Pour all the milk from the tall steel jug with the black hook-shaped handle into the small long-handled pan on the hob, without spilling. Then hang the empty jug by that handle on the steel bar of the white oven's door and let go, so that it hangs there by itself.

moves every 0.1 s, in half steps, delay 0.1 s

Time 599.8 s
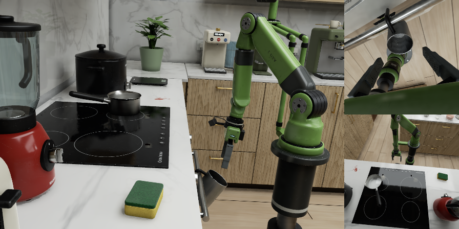C517 R557631532485599494515508599104

hold
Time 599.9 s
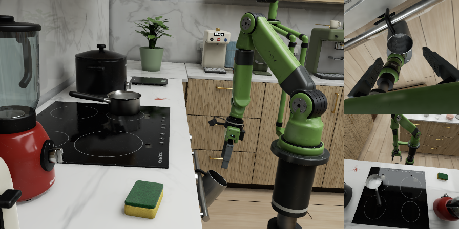C517 R557631532485599494515508599104

done
